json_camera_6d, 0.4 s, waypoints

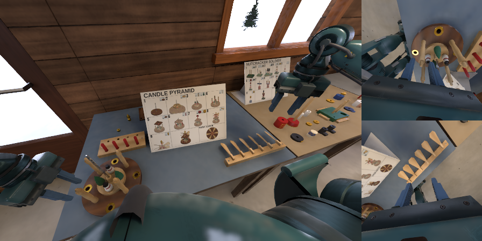R 363 -40 434, 0 73 68, 95 20 -22, 50. L -325 204 358, 33 67 66, -4 -69 72, 35. Base. Head -17 43. Camera 548, 0 -73 -69
{"right": {"position": [0.363, -0.040, 0.434], "rotation": [0.298, -0.651, 0.698, 0.955, 0.201, -0.220], "gripper": 0.050}, "left": {"position": [-0.325, 0.204, 0.358], "rotation": [-0.943, 0.263, 0.203, -0.038, -0.693, 0.720], "gripper": 0.035}, "base": [0.000, 0.000, 0.000], "head": [-0.299, 0.758]}

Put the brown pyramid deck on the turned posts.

{"right": {"position": [0.363, -0.040, 0.434], "rotation": [0.298, -0.651, 0.699, 0.955, 0.200, -0.220], "gripper": 0.050}, "left": {"position": [-0.405, 0.113, 0.352], "rotation": [-0.999, 0.028, -0.021, -0.034, -0.685, 0.728], "gripper": 0.035}, "base": [0.000, 0.000, 0.000], "head": [-0.302, 0.758]}
